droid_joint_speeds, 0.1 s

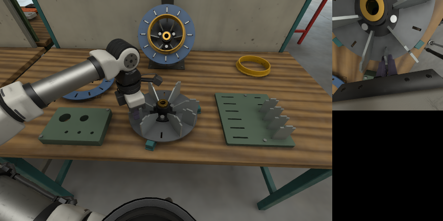R joints -61 101 79 122 75 93 14, 637 -15 71, 0 0 -100, -98 -22 0, 5. Torso joints 549. Base. Camera 247 -21 500, 66 -18 -73, -26 -97 0

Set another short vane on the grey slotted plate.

[0.00, 0.01, 0.00, 0.00, 0.00, 0.00, -0.02, 0.83, 0.000, 0.000, 0.000, 0.00]
